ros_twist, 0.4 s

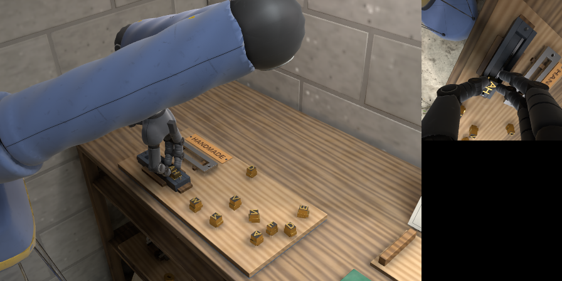R 524 -31 65, 11 3 -99, 74 67 10, 16, tips 0 -17 175, 15 24 178, -15 19 180. Camera 226 -997 829, 33 75 -57, 90 -44 -6

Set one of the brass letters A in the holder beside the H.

twist: {linear: {x: 0.003, y: -0.003, z: 0.037}, angular: {x: -0.01, y: 0.00, z: 0.02}}
gripper: {position: 0.026}
thumb: {thumb_x: 0.000, thumb_y: -0.012, thumb_z: 0.000}
index: {index_x: 0.000, index_y: 0.009, index_z: 0.000}
middle: {middle_x: 0.000, middle_y: 0.014, middle_z: 0.001}
